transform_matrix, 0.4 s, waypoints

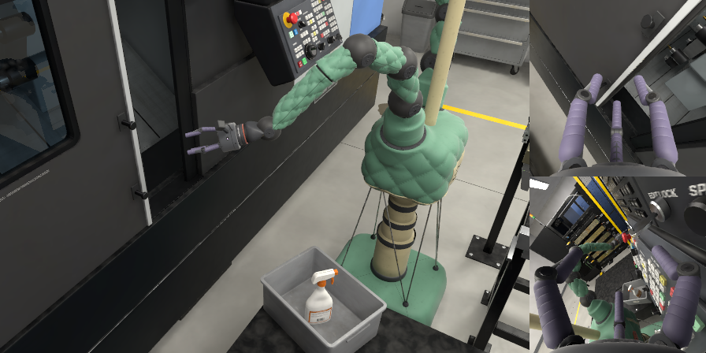R 484 -115 1097, 10 99 -7, 99 -11 -13, 102. L 510 759 804, 79 57 -21, 44 -29 85, 54. Camera -350 1741 1649, 42 -69 -60, -85 -52 1
right matrix: 0.139 0.985 0.102 0.484 0.056 -0.111 0.992 -0.115 0.989 -0.132 -0.071 1.097; gripper: 0.102
left matrix: -0.425 0.436 0.793 0.510 0.770 -0.286 0.570 0.759 0.476 0.853 -0.214 0.804; gripper: 0.054

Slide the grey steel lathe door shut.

right matrix: 0.138 0.985 0.102 0.484 0.055 -0.110 0.992 -0.115 0.989 -0.131 -0.070 1.097
left matrix: -0.431 0.382 0.818 0.601 0.758 -0.339 0.558 0.812 0.490 0.860 -0.144 0.882; gripper: 0.051
